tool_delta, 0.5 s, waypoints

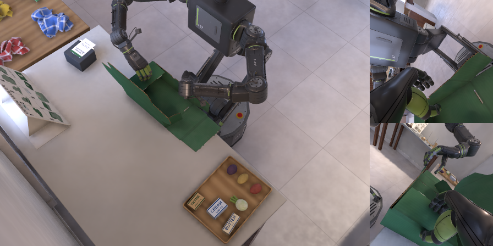R -183 1622 1218, 12 99 -12, 71 -17 -68, 54, tips 15 8 124, 22 79 125, 4 76 123, -12 76 122, -28 77 110. L 20 1596 1122, -38 88 28, -57 2 -82, 48, tips 15 -15 125, 21 -78 126, 4 -78 125, -13 -79 122, -27 -81 110. Base. Camera 2506, 1 87 50, 100 -1 0

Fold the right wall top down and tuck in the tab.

R501498515504501500498t500505500i500502501m500503502r500500500l500500500 L509537483490507467503t500501500i500497500m500498500r500498500l500499500 B500500500
